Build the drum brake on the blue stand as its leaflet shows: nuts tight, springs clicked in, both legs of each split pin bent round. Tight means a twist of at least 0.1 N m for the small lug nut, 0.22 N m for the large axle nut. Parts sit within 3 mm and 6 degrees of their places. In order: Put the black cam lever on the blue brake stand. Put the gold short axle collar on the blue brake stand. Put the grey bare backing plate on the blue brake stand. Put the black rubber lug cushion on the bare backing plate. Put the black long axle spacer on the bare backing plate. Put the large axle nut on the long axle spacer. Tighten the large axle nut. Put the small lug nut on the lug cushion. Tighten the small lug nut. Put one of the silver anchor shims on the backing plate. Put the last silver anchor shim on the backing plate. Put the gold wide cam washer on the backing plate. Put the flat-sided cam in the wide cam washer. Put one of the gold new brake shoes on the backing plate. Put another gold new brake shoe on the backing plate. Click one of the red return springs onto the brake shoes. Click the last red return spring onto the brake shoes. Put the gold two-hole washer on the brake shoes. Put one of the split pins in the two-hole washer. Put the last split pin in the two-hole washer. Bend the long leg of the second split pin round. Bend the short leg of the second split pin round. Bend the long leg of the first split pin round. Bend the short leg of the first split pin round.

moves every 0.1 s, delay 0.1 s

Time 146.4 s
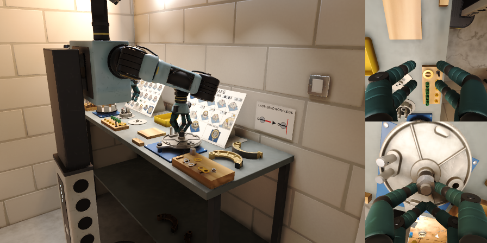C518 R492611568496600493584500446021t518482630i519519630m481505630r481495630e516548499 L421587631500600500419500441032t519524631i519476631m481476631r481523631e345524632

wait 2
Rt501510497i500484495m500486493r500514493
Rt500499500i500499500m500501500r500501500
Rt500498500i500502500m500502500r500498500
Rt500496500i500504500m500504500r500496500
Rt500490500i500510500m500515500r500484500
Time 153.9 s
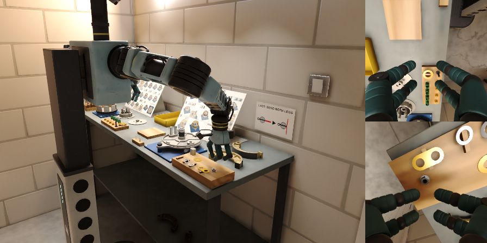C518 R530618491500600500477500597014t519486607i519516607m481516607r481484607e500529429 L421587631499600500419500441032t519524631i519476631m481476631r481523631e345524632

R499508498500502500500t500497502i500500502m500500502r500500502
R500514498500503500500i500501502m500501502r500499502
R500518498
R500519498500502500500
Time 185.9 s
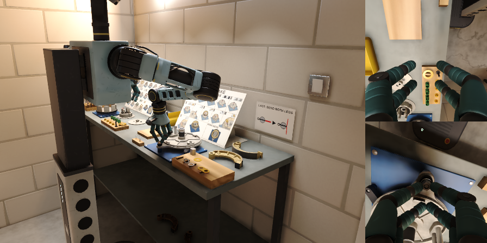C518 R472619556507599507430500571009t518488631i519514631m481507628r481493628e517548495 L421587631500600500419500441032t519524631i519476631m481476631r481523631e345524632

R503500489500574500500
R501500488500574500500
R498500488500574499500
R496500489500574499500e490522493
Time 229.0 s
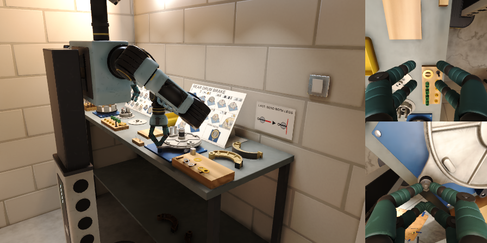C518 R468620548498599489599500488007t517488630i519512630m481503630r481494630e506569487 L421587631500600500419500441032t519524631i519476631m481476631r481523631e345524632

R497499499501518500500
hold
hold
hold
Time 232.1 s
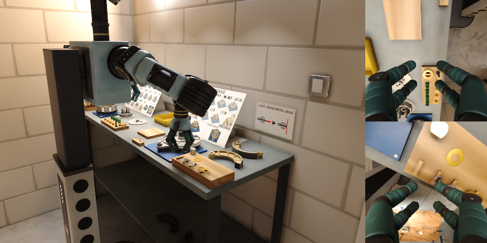C518 R497613504497600493591500459026t519479631i519521631m481520631r481480631e504540435 L421587631500600500419500441032t519524631i519476631m481476631r481523631e345524632

R524509462500504500500
R516508475
R508505486
hold
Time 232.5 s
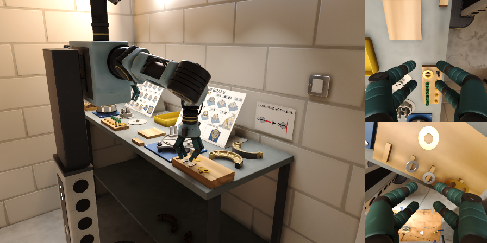C518 R502615496496600493590500456026t519479631i519521631m481520631r481480631e499531429 L421587631499600500419500441032t519524631i519476631m481476631r481523631e345524632

R500500498500500499500
hold
hold
hold
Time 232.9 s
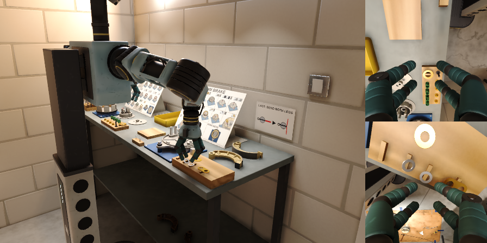C518 R502615496497600493590500456026t519479631i519521631m481520631r481480631e499531429 L421587631499600500419500441032t519524631i519476631m481476631r481523631e345524632

Rt500498501i500502501m500503501r500497501
Rt500487503i500513503m500514503r500487503
Rt500474503i500529503m500530503r500470503
Rt500464500i500537500m500539500r500461500
Rt500468497i500534497m500534497r500466497
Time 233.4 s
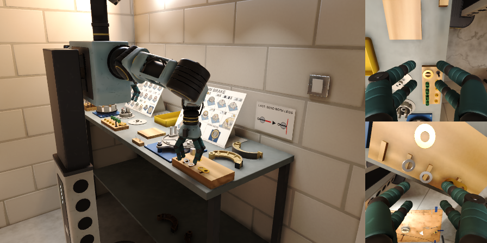C518 R502615496497600493590500456075t519454635i519545635m481545635r481455635e499531429 L421587631499600500419500441032t519524631i519476631m481476631r481523631e345524632

Rm500521496
hold
Ri500504499
hold
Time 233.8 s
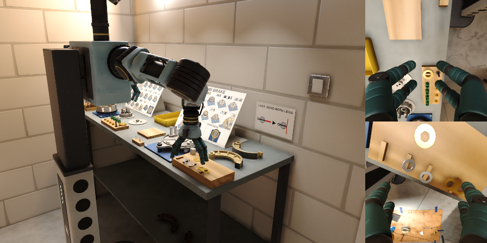C518 R502615496497600493590500456112t519435631i519566631m481565631r481435631e499531429 L421587631499600500419500441032t519524631i519476631m481476631r481523631e345524632

Rt500511500i500488500m500488500r500512500
Ri500488500
Rt500510500i500489500m500489500r500512500
Rt500510499i500490499m500490499r500511499
Rt500510499i500489499m500489499r500511498
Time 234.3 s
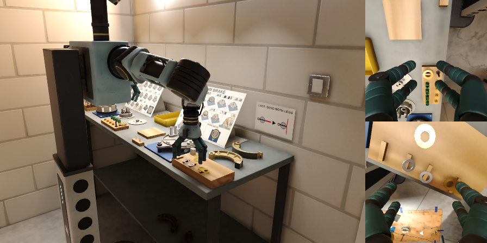C518 R502615496497600493590500456084t519450631i519551631m481550631r481450631e499531429 L421587631499600500419500441032t519524631i519476631m481476631r481523631e345524632

Rt500510495i500489495m500489494r500511492
Rt500513487i500488488m500487488r500515486
Rt500516482i500483482m500484482r500516483
Rt500513485i500486485m500486485r500513486
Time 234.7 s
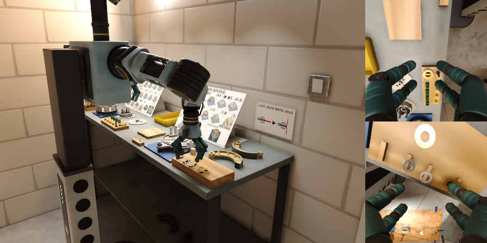C518 R502615496497600493590500456049t519468616i519533618m481533618r481468617e499531429 L421587631499600500419500441032t519524631i519476631m481476631r481523631e345524632

Rt500509490i500490489m500490489r500509490
Rt500509495i500492493m500491493r500508494
Rt500503498i500492496m500492496r500507497
Rt500503499i500498498m500498498r500503499
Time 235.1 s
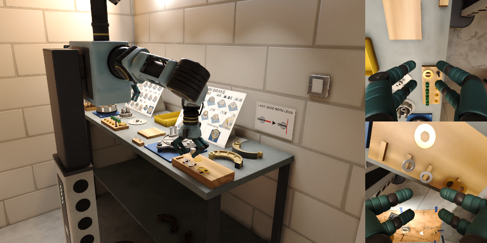C518 R502615496497600493590500456030t519477610i519523610m481522609r481478609e499531429 L421587631499600500419500441032t519524631i519476631m481476631r481523631e345524632

Rt500503499i500497499m500497499r500503499
Rt500502499i500498499m500498499r500502499
Rt500504498i500494497m500494497r500506497
R499503499t500501500i500498499m500498499r500502499
R499510499t500503499i500496498m500496498r500504498
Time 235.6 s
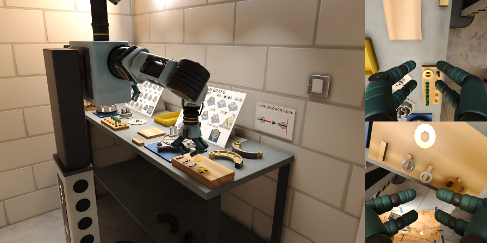C518 R502615496497600493590500456022t519481608i519519608m481519607r481482608e499531429 L421587631499600500419500441032t519524631i519476631m481476631r481523631e345524632

R499516499t500499501i500501501m500502501r500498501
R499519499t500499501m500502502
R499520499m500502502
R500520499i500501501r500499501
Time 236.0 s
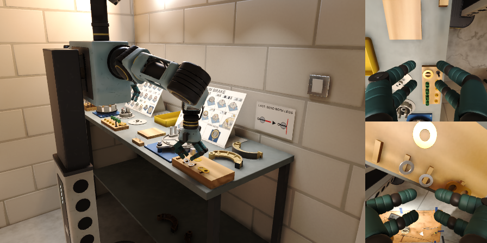C518 R502622496497600493590500456024t519480609i519520609m481520609r481480608e500534430 L421587631499600500419500441032t519524631i519476631m481476631r481523631e345524632

R499519499
R499517499
R499513499
hold
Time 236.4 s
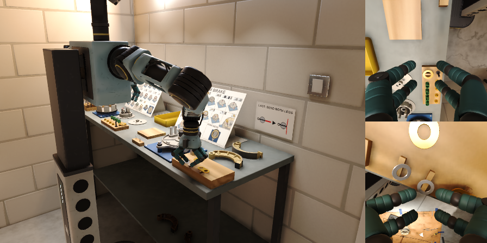C518 R502627495497600493590500456024t519480609i519520609m481520609r481480609e500537431 L421587631499600500419500441032t519524631i519476631m481476631r481523631e345524632

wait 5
R499500500
hold
hold
R499500500
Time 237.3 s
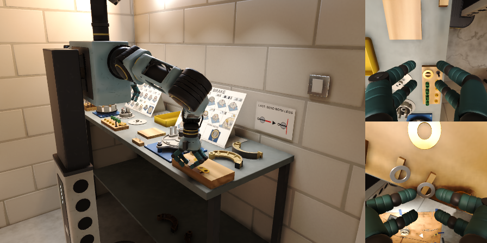C518 R502628496497600493590500456024t519480609i519520609m481520609r481480609e500538431 L421587631499600500419500441032t519524631i519476631m481476631r481523631e345524632

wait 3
Rt500505500i500495500m500495500r500505500
hold
Rt500505500i500495500m500495500r500505500
Rt500505500i500495500m500495500r500505500
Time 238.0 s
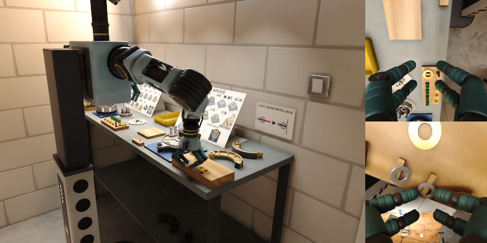C518 R502628496497600493590500456016t519484609i519516609m481516609r481484609e500538431 L421587631499600500419500441032t519524631i519476631m481476631r481523631e345524632

Rt500501500i500497500m500495500r500505500
Rt500499500i500501500m500495500r500505500
Ri500500499m500495500r500505500
Rm500495500r500505500
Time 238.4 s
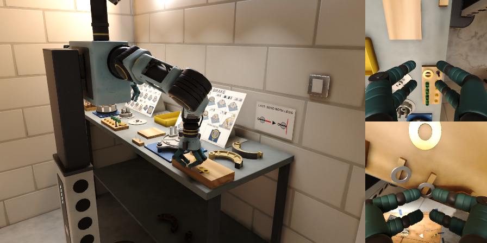C518 R502628496497600493590500456014t519485609i519515609m481510609r481490609e500538431 L421587631499600500419500441032t519524631i519476631m481476631r481523631e345524632

Rm500495500r500505500
Rm500497500r500503500
Rt500504498i500495497m500496497r500503497
Rt500507496i500490494m500492493r500507493
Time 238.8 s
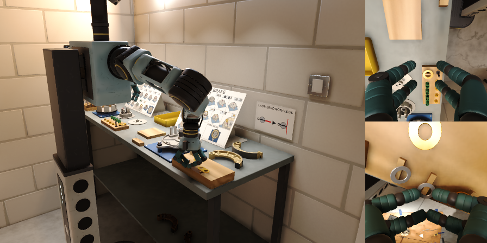C518 R502628496497600493590500456014t519485609i519515609m481507609r481493609e500538431 L421587631499600500419500441032t519524631i519476631m481476631r481523631e345524632

Rt500508495i500487492m500490491r500510491
hold
Rt500508495
hold
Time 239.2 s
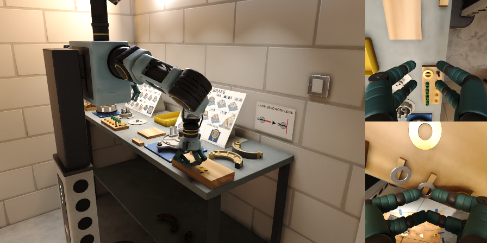C518 R502628496497600493590500456013t519486609i519515609m481505607r481495607e500538431 L421587631499600500419500441032t519524631i519476631m481476631r481523631e345524632

hold
R499487499
R499474500
R498463507500499500500
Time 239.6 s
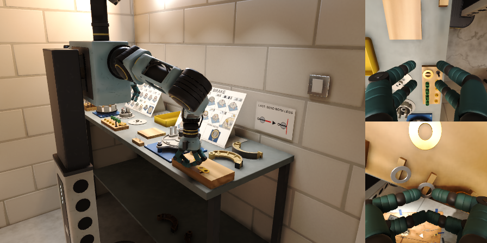C518 R502626496497600493590500456013t519486609i519515609m481505607r481495607e500536431 L421587631499600500419499441032t519524631i519476631m481476631r481523631e345524632

R496462516500498500500
R494468531500495500500
R491477545500493500500e521528531
R489484557500492500500
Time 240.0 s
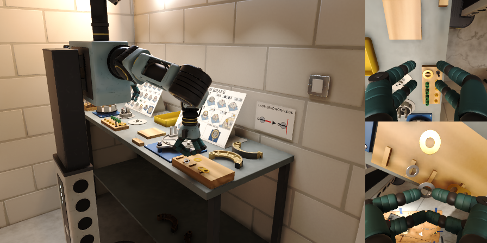C518 R501615501497600493591500459013t519486609i519515609m481505607r481495607e503538434 L421587631499600500419500441032t519524631i519476631m481476631r481523631e345524632

R488488564500491500500
R487490569500490500500
R486491571500489500500
R485492573500489500500i500487490
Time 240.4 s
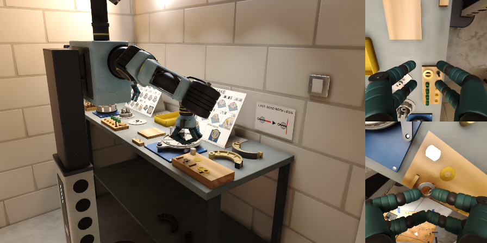C518 R497611525498600492595500470013t519486609i519515609m481505607r481495607e511552453 L421587631499600500419500441032t519524631i519476631m481476631r481523631e345524632

R485492573500489500500
R485492573501489499500
R485492573501489499500
R485493572501489499500e496504576
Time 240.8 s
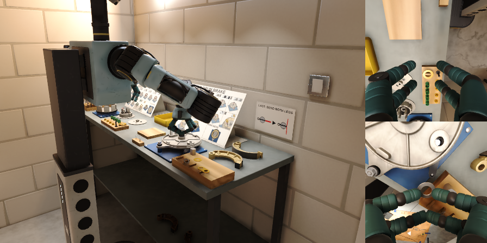C518 R493608548499600492598500481013t519486609i519515609m481505607r481495607e513560479 L421587631499600500419500441032t519524631i519476631m481476631r481523631e345524632

R486494571501490500500e492498573
R487495569501490500500
R488497565502490500500
R489502558502491500500
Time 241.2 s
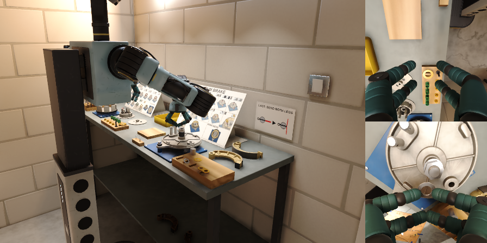C518 R489607568499600491600500491013t519486609i519515609m481505607r481495607e510559502 L421587631499600500419500441032t519524631i519476631m481476631r481523631e345524632

R491506548502493500500
R494507531502495499500
hold
hold
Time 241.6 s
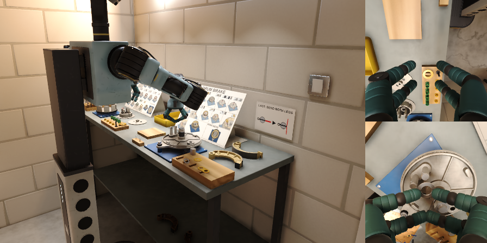C518 R486609583500600491600500499013t519486609i519515609m481505607r481495607e505558513 L421587631499600500419500441032t519524631i519476631m481476631r481523631e345524632

hold
hold
hold
Rt500507496i500486489
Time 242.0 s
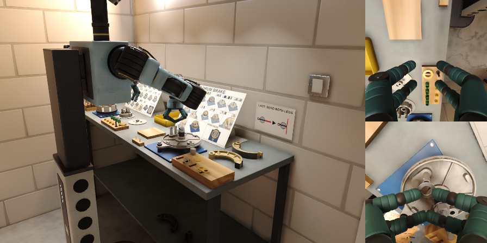C518 R486609584501600492600499500013t519486609i519515609m481505607r481495607e505558513 L421587631500600500419500441032t519524631i519476631m481476631r481523631e345524632

R500500499
R500504498
R500509498
R500513498
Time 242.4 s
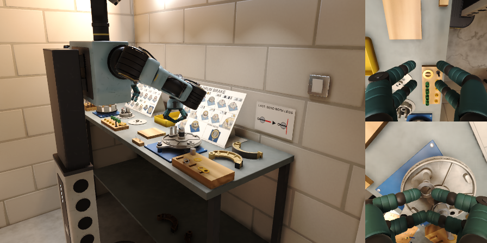C518 R486610584501600492600499500013t519485609i519515609m481505607r481495607e504558513 L421587631500600500419500441032t519524631i519476631m481476631r481523631e345524632

R500514498
R500513498
R500512498
R500514499
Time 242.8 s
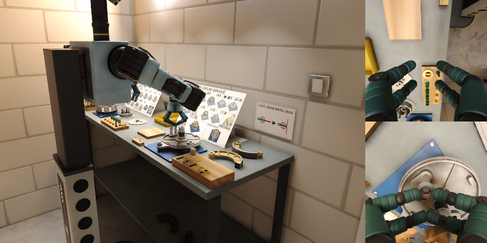C518 R486614583501600492600499499013t519485610i519514609m481505607r481495607e504560513 L421587631500600500419500441032t519524631i519476631m481476631r481523631e345524632

R499518499
R499521499
R499522498
R500520498
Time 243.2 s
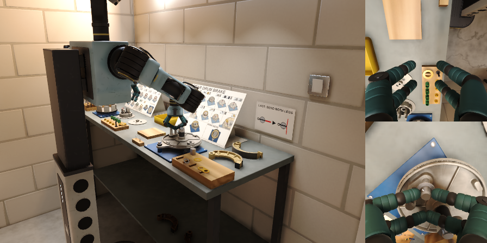C518 R486620584500600492600499499013t519485610i519514609m481505607r481495607e502562513 L421587631500600500419500441032t519524631i519476631m481476631r481523631e345524632

R500516498
R500510499
hold
hold
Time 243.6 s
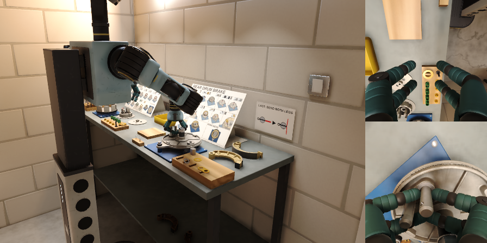C518 R487625583501600492600499499013t519485610i519514609m481505607r481495607e501563513 L421587631500600500419500441032t519524631i519476631m481476631r481523631e345524632

hold
Rt500506496i500490493m500493495r500507495
Rt500502499i500497498m500498499r500502499
Rt500499500i500501500m500501500r500499500
Rt500496500i500503500m500503500r500497500
Rt500494500i500506500m500505499r500495499
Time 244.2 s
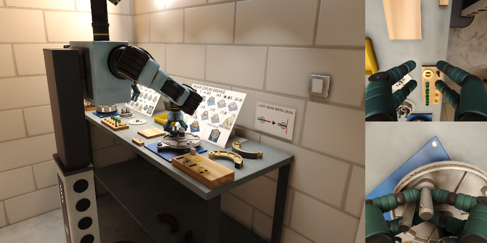C518 R487625584501600492600499499015t519484609i519515609m481507608r481493608e501563513 L421587631500600500419500441032t519524631i519476631m481476631r481523631e345524632

Rt500493500m500511500r500489500
Rt500494500i500502500m500510501r500490501
Rm500508501
R499499498t500499500r500496501
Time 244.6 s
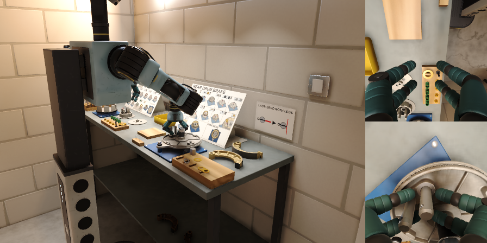C518 R487625584501600492600499499026t519477609i519519609m481517609r481483608e501563513 L421587631500600500419500441032t519524631i519476631m481476631r481523631e345524632

R499494498t500501500
R500487499t500503500e504493502
R500473499t500504500
R500460499
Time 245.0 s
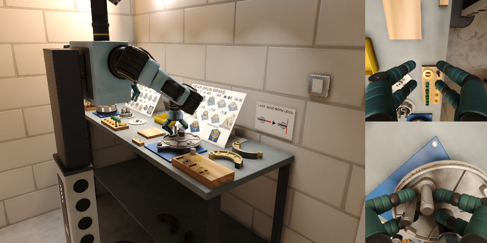C518 R486622584501600493600499500024t519479609i519519609m481519609r481481609e502562513 L421587631500600500419500441032t519524631i519476631m481476631r481523631e345524632

R500449498500499500500
R502444495499495499500
R508447489499484497500e516475499
R513453481498473496500e523466493
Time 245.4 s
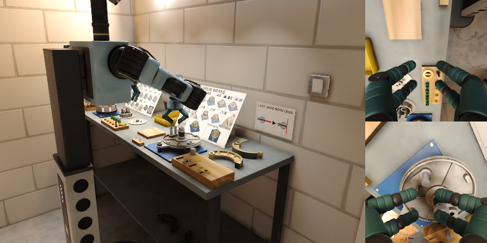C518 R488603582503600493600497508022t519481609i519519609m481519609r481481609e506556512 L421587631500600500419500441032t519524631i519476631m481476631r481523631e345524632

R519464475497464494500e525466486
R521474471497459493500e523471480
R522484470497457493500e520478475
R522490469497456493500
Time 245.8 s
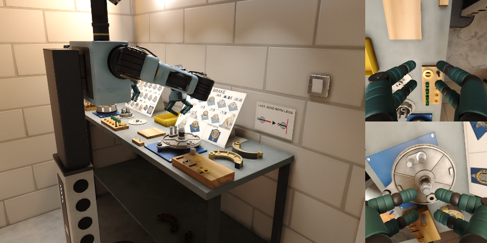C518 R494596575512599494589491544022t519481609i519519609m481519609r481481609e514547506 L421587631500600500419500441032t519524631i519476631m481476631r481523631e345524632

R522495469497455493500
R522497468497455492500
R521499468497455492500
R519500468498456492500
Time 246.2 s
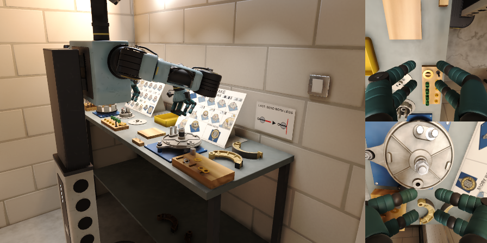C518 R502594564523597502551486585022t519481609i519519609m481519609r481481609e519543495 L421587631500600500419500441032t519524631i519476631m481476631r481523631e345524632

R516500468499456493500
R513499467500456494500
R511500466501456494500
R508500466502456494500
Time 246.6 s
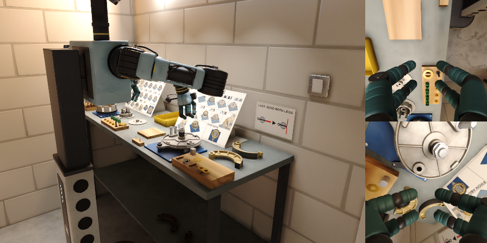C518 R506594556527596513510484598022t519481609i519519609m481519609r481481609e521539478 L421587631500600500419500441032t519524631i519476631m481476631r481523631e345524632

R506500465503455494500
R504500465503455495500
R501500465504455495500
R499500465505456496500
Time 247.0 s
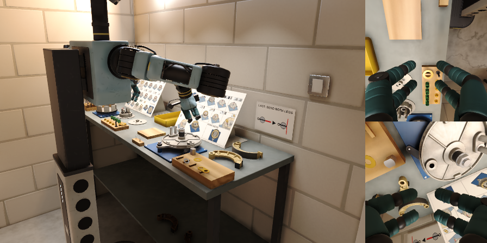C518 R507595544521593531456481588022t519481609i519519609m481519609r481481609e518536457 L421587631500600500419500441032t519524631i519476631m481476631r481523631e345524632

R496499464506456497500
R494499464507456498500
R492500464507455498500
R491501464508455498500
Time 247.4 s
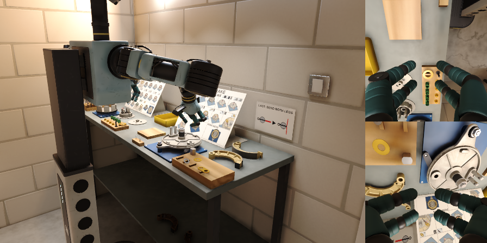C518 R505595533505590544420477555022t519481609i519519609m481519609r481481609e507530436 L421587631500600500419500441032t519524631i519476631m481476631r481523631e345524632

R490504465508455498500
R490507465508456499500
R489514465508456499500
R489522466508456499500
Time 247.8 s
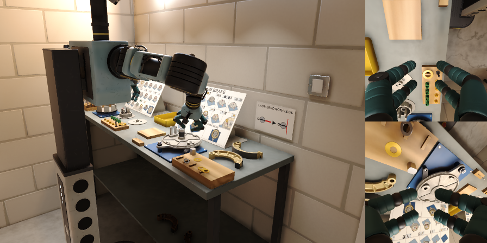C518 R502597524486586548404476516022t519481609i519519609m481519609r481481609e496526426 L421587631500600500419500441032t519524631i519476631m481476631r481523631e345524632

R490532469507460499500
R492540474506467500500
R494544482504477500500
R496543488502486500500
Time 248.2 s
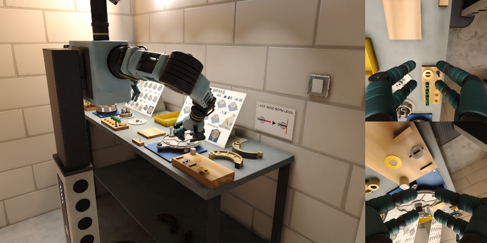C518 R499608515468583546406476477022t519481609i519519609m481519609r481481609e495527425 L421587631500600500419500441032t519524631i519476631m481476631r481523631e345524632

R497531494501492499500
hold
hold
hold
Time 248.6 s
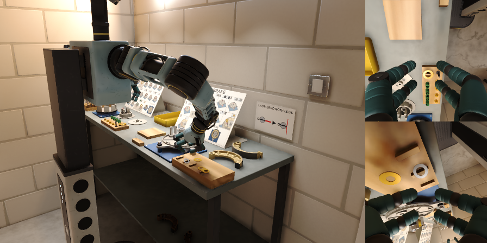C518 R498616514465583544407477470022t519481609i519519609m481519609r481481609e498529428 L421587631499600500419500441032t519524631i519476631m481476631r481523631e345524632

R499500499
hold
R499504499
R500512499
R500519499
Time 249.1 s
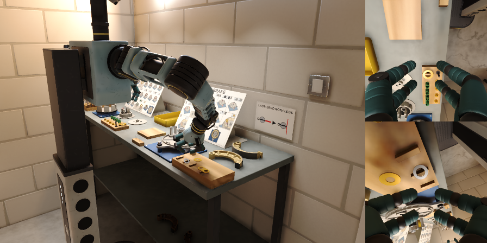C518 R498616514465583544407477470022t519481609i519519609m481519609r481481609e498530428 L421587631499600500419500441032t519524631i519476631m481476631r481523631e345524632

R501523498
R500521499
R498517499
R497511501
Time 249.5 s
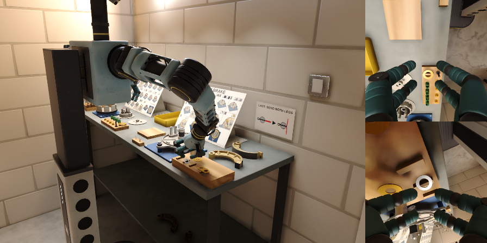C518 R499623514465583544407477470022t519481609i519519609m481519609r481481609e501532430 L421587631499600500419500441032t519524631i519476631m481476631r481523631e345524632

hold
hold
hold
R500500500
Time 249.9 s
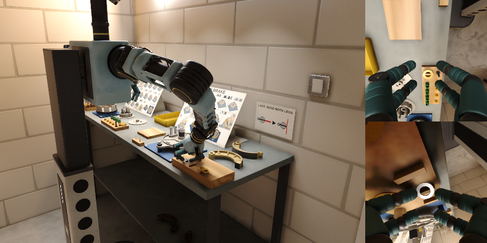C518 R498625514465583544407477470022t519481609i519519609m481519609r481481609e501533431 L421587631499600500419500441032t519524631i519476631m481476631r481523631e345524632

hold
Rt500505500i500495500m500495500r500505500
hold
Rt500505500m500495500
Rt500501500i500500501m500495500r500505500
Rt500499500m500495500r500505500
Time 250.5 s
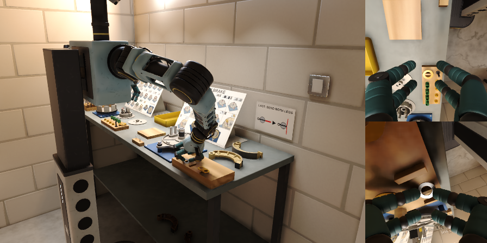C518 R498625514466583544407477470014t519486609i519516609m481514609r481486609e501533431 L421587631499600500419500441032t519524631i519476631m481476631r481523631e345524632

Ri500501500m500495500
Rm500495500r500505500
Rm500495500r500505500
Rm500495500r500505500
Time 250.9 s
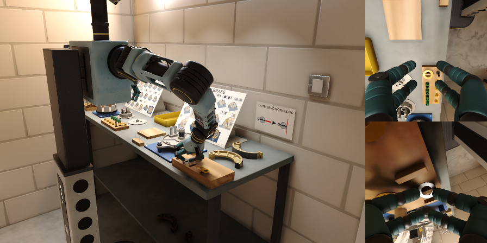C518 R498625514465583544407477470015t519485609i519516609m481508609r481491609e501533431 L421587631499600500419500441032t519524631i519476631m481476631r481523631e345524632

Rt500501500i500499500m500500499r500500499
Rt500503498i500496498m500497497r500502497
hold
Rt500503498i500495498r500503498
